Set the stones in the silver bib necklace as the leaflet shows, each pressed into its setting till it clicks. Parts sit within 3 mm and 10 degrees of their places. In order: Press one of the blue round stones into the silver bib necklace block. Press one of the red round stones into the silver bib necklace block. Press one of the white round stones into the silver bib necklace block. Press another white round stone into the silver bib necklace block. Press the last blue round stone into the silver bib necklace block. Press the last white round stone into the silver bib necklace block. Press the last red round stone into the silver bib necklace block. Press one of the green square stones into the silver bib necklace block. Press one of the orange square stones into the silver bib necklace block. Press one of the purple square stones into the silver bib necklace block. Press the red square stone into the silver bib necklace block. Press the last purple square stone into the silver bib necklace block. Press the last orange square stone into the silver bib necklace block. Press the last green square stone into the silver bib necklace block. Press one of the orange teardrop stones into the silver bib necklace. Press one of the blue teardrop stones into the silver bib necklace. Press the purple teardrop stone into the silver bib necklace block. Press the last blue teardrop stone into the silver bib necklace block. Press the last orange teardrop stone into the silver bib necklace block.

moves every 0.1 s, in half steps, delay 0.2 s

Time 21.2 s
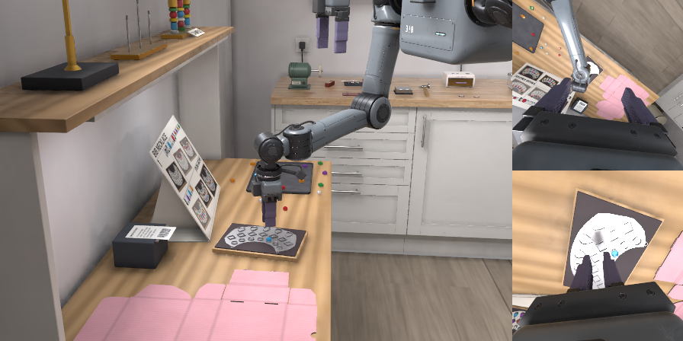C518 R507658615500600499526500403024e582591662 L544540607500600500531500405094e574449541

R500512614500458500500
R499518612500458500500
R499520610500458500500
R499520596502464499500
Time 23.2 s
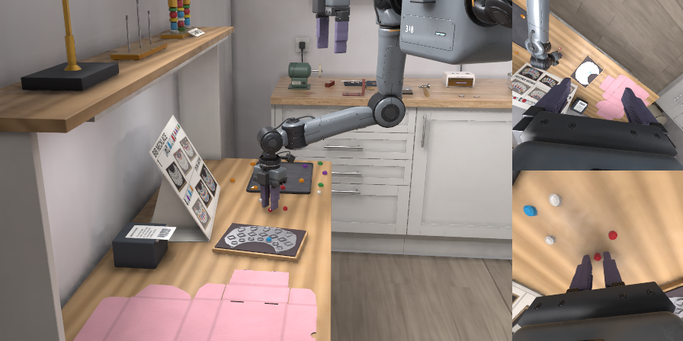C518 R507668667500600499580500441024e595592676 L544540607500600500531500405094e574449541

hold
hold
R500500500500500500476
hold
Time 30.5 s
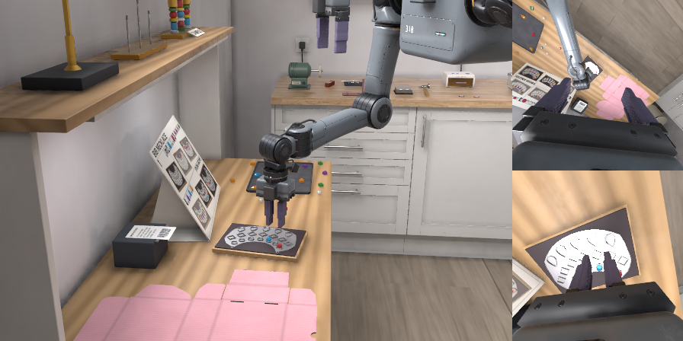C518 R510658615500600499592500461025e582591666 L544540607500600500531500405094e574449541

R481502621500470500500
R483504623502470499500
R482508619502470499500
R480512617500468500500
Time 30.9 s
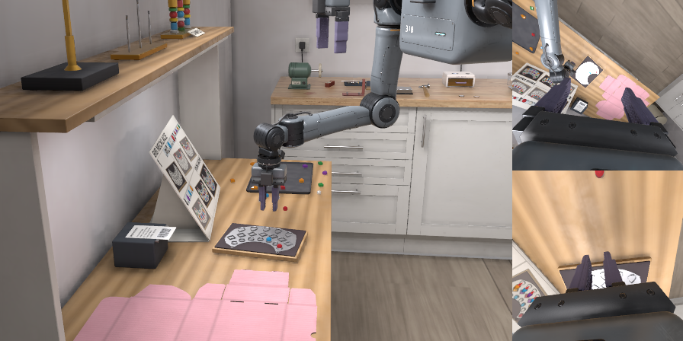C518 R506658642500600499599500484025e589592673 L544540607500600500531500405094e574449541

R477516616500470500500
R477518616502470499500
R481518605502474499500
R486516585500480500500e483496523
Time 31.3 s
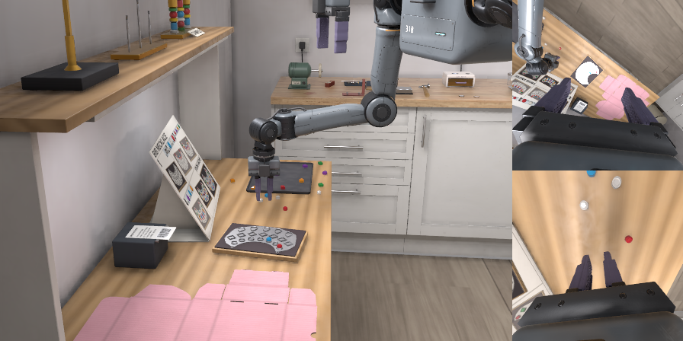C518 R502661668500600499600500507025e589592677 L545540607500600500531500405094e574449541

R491514560500486500500e490496517
R494512539500490500500
R496510522
R498506509501498502500
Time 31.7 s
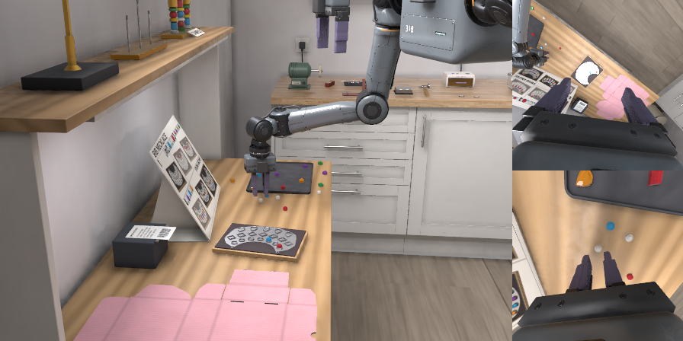C518 R500665685501600499598499522025e585591682 L544540607500600500531500405094e574449541

hold
R502502499
hold
hold
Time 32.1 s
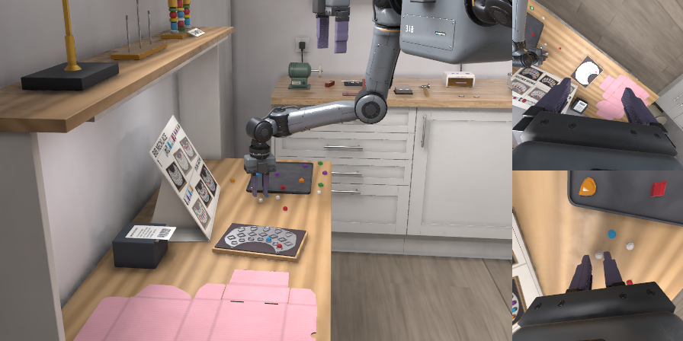C518 R499666687500600499597500524025e585591684 L545540607500600500531500405094e574449541

R502504501
R504508501
R504512499
R502512499
R500512500
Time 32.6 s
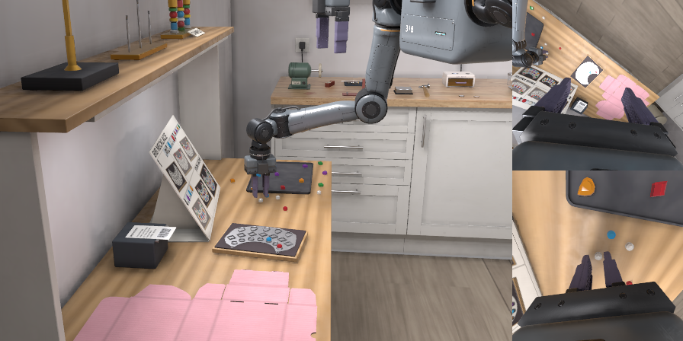C518 R500667687500600500597500524025e585591684 L544540607500600500531500405094e574449541

R500512500
R502510499
R499506498
hold
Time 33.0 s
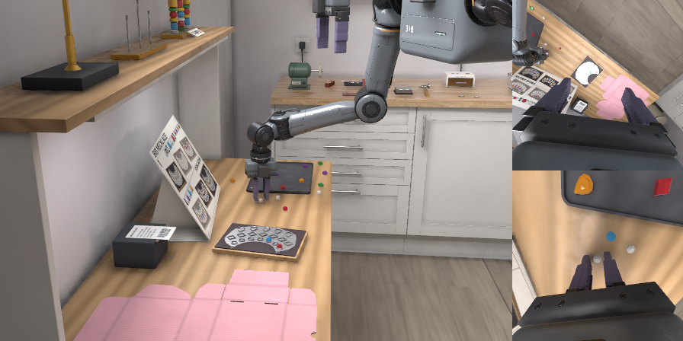C518 R500670687500600500597500524025e585591686 L544540608500600500531500405094e574449541

R500500500
R501500502500500500476
hold
R500500500
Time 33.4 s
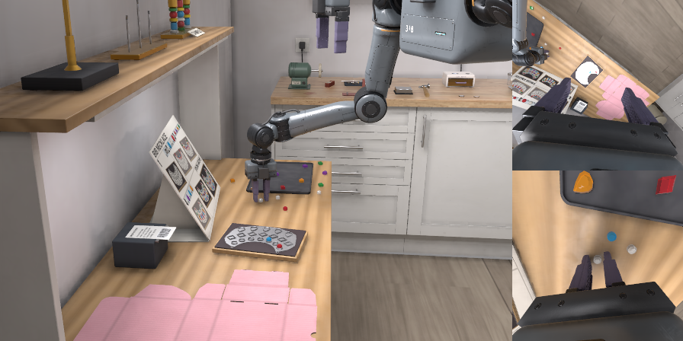C518 R500670687500600500597500524025e585591686 L544540607500600500531500405094e574449541

hold
hold
hold
hold
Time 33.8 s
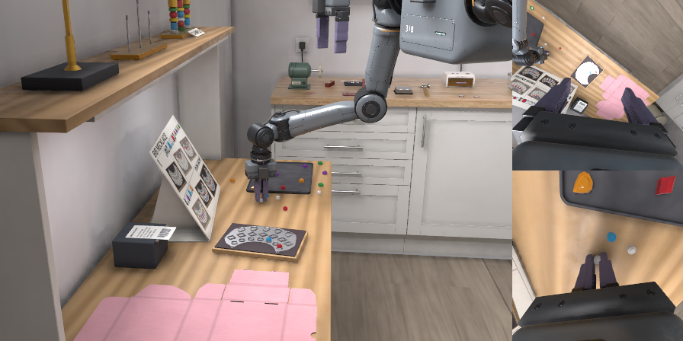C518 R500670687500600500597500524013e585591686 L544540607500600500531500405094e574449541

hold
R499488498
R501476496
R502470485500498500500
R506468469499496498500
R510470439499492498500
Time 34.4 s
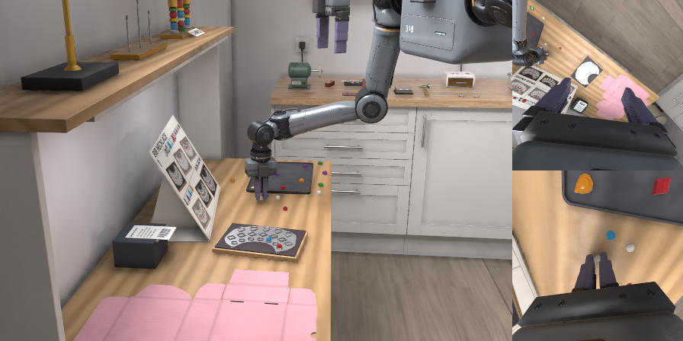C518 R500668687500600499597500524013e585591685 L544540608500600500531500405094e574449541

R515472409500488500500
R517476388500486500500
R515480380500486500500
R514484376500484500500
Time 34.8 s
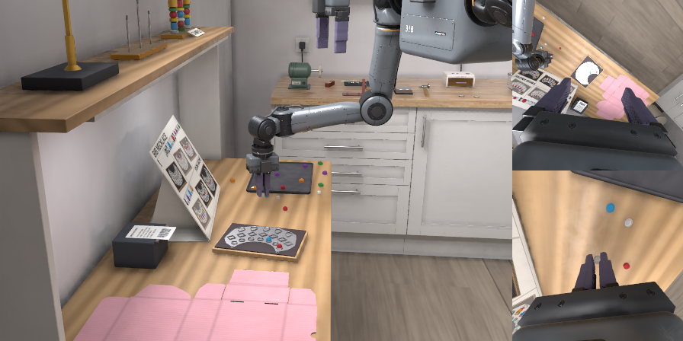C518 R502661674500600499596500529013e588592679 L544540608500600500531500405094e574449541

R516490375500484500500
R519498377499484498500
R519502377498484499500
R516502375498486501500
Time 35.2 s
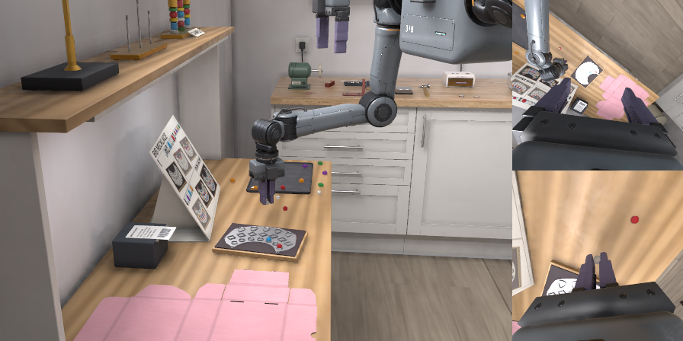C518 R505657650500600500592500539013e588592675 L544540608500600500531500405094e574449541

R517502379500486500500
R514500391500486500500
R512500406498488501500
R509504427498490501500
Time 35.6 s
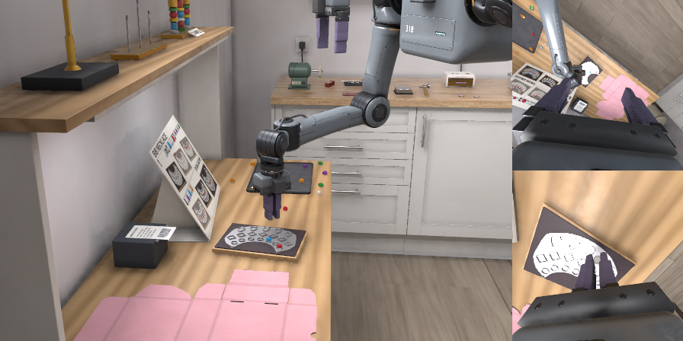C518 R509658619501600500586499551013e581591669 L545540608500600500531500405094e574449541

R506506445500492500500
R502508462500496500500
R501510475498498501500
R503510487
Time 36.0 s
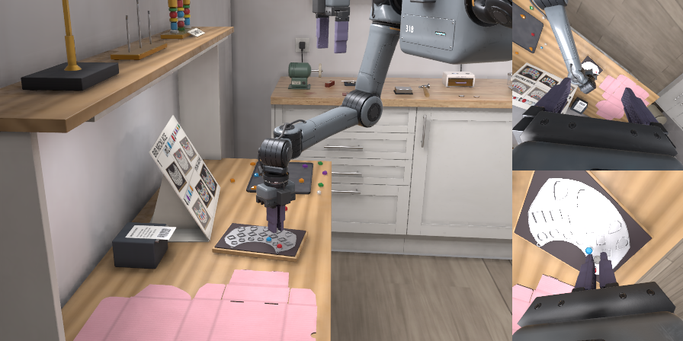C518 R511659602500600500582499557013e574589663 L545540607500600500531500405094e574449541

R500508494500498500500
R499506498
R498504501
hold
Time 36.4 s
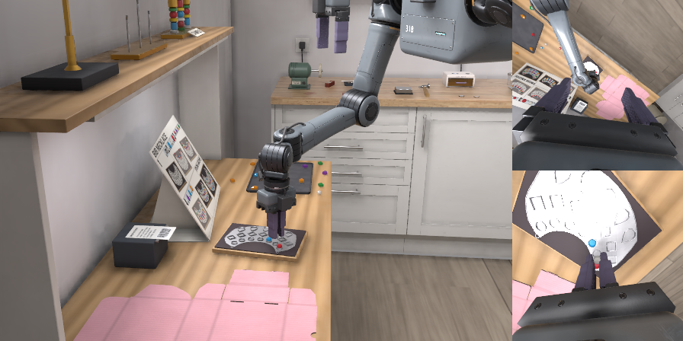C518 R511661599500600500581500559013e572588661 L545540608500600500531500405094e574449541

R498502501
hold
R500500500
hold
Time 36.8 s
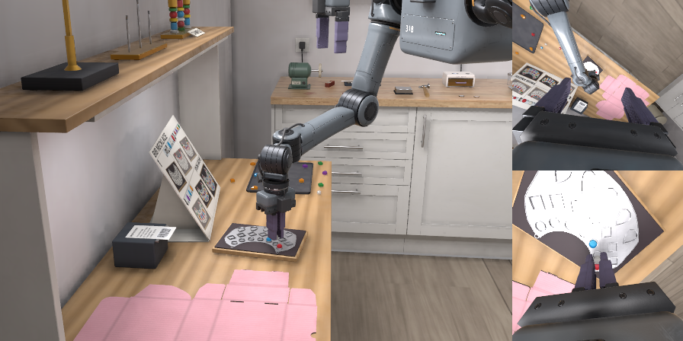C518 R511662599500600500581500559013e571588661 L544540607500600500531500405094e574449541

hold
R500506500
R500512500
R500514500
R500512500
R500510500
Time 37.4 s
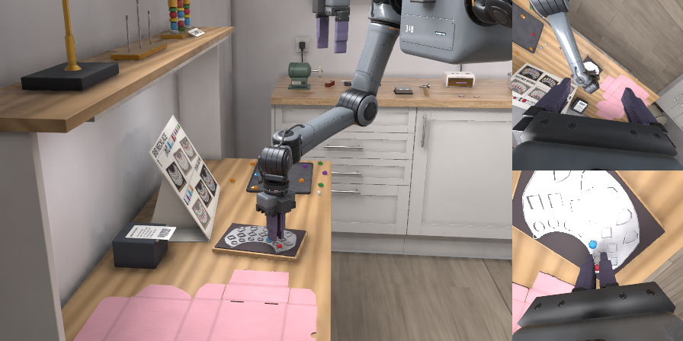C518 R511663599500600500581500559013e571588661 L544540607500600500531500405094e574449541

R500508500
R500508500
R500506500
R500506500
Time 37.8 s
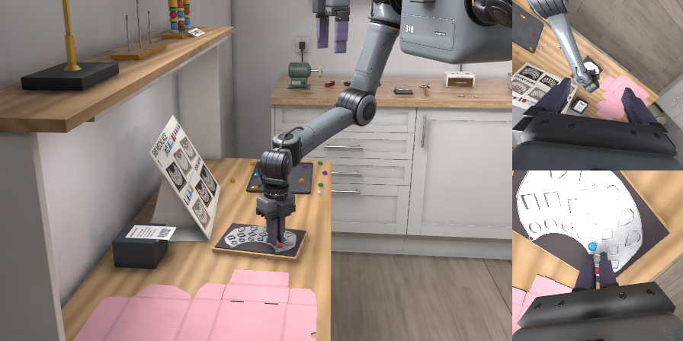C518 R511665599500600500581500559013e570587661 L544540607500600500531500405094e574449541

hold
hold
R500502500
R500500500
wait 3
R500502500500500500514
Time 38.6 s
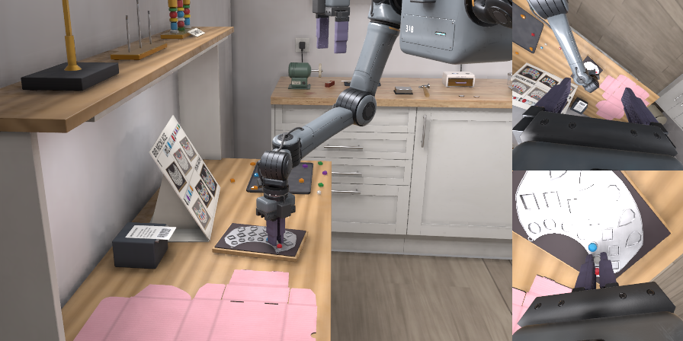C518 R511666599500600500581500559013e570587661 L544540608500600500531500405094e574449541

R500502500500500500504
hold
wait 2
R500502500
hold
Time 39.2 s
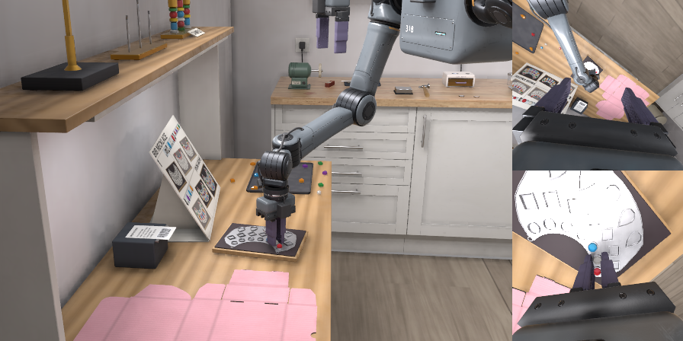C518 R511666599500600500581500559017e570587661 L544540608500600500531500405094e574449541

hold
R500490500
R501478502
R501470512
R502470531500502500507
R500478562500504500500
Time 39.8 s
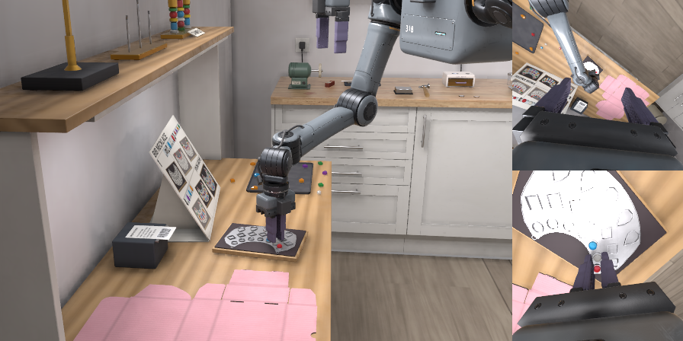C518 R511663599500600500581500559017e571588661 L544540607500600500531500405094e574449541

R501490589500506500500
R503496611500508500500
R503498619500508500500
R502498622502508499500
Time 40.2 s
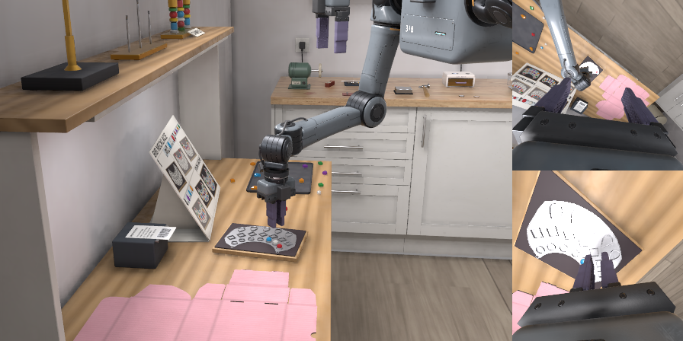C518 R511658614500600499583500556020e578590667 L544540608500600500531500405094e574449541

R501498618502508499500
R501500618499508498500
R501504620499508498500
R501508620502506499500e533500514
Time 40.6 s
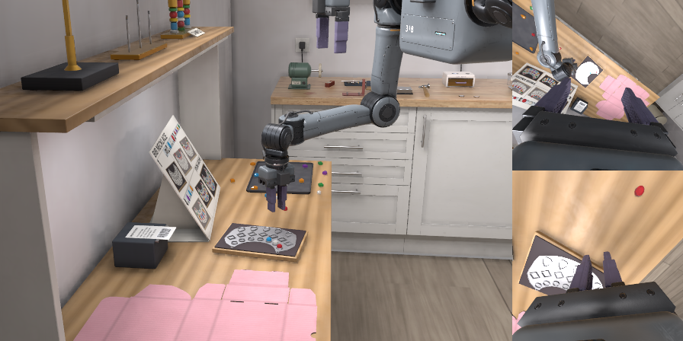C518 R512658641500600500586500550024e590592675 L544540607500600500531500405094e574449541

R499514618502506501500
R501518618500508500500
R503520617500508500500
R503520603500508500500
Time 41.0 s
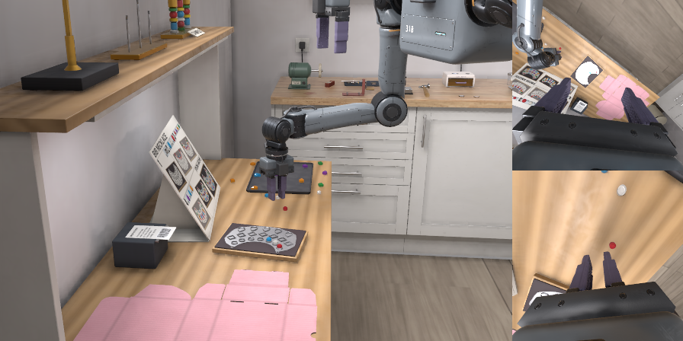C518 R512660668500600499589500546024e597592678 L545540607500600500531500405094e574449541

R503518586502506499500
R498514561
R496512540501502502500
R499508521
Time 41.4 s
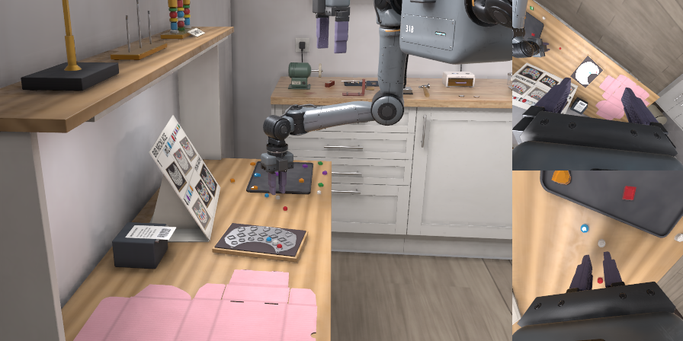C518 R513664687501600499591500541024e597592682 L545540608500600500531500405094e574449541

R501504510
R501502504
R501502502
hold
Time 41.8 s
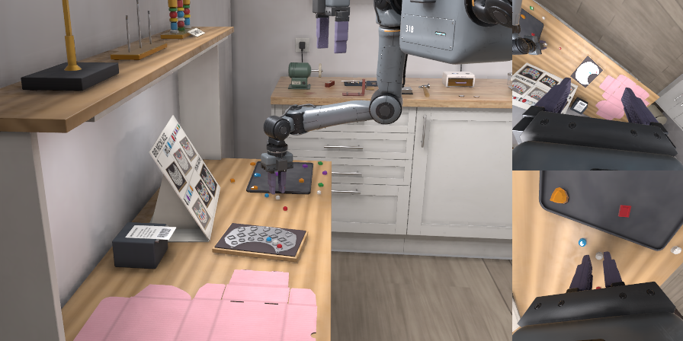C518 R513666693500600499591500540024e597592685 L544540607500600500531500405094e574449541

hold
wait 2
R501508502
R502516501
R502518501
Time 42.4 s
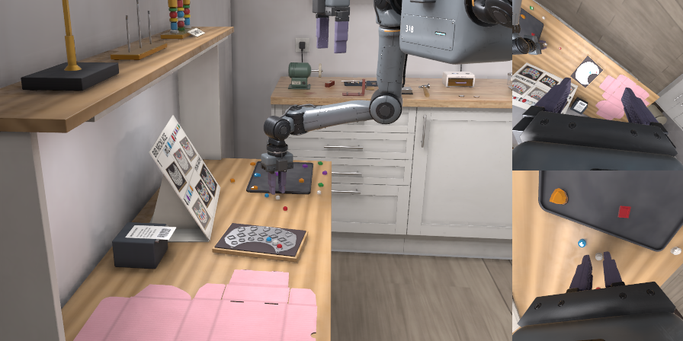C518 R513666693500600499591500540024e597592685 L544540607500600500531500405094e574449541

R501516502
R500510500
R500504500
R500502500
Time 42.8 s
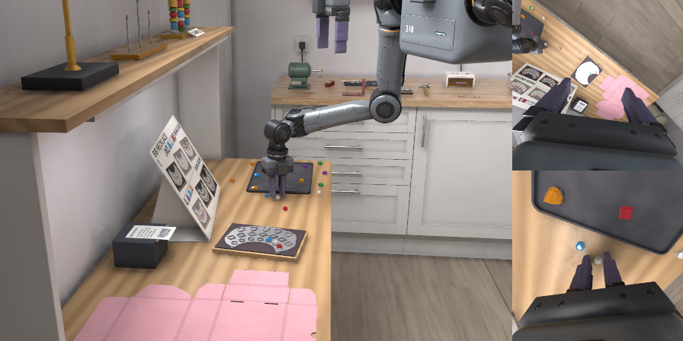C518 R513669694500600499591500540024e597591688 L545540607500600500531500405094e574449541

hold
hold
R500500500500500500476
hold
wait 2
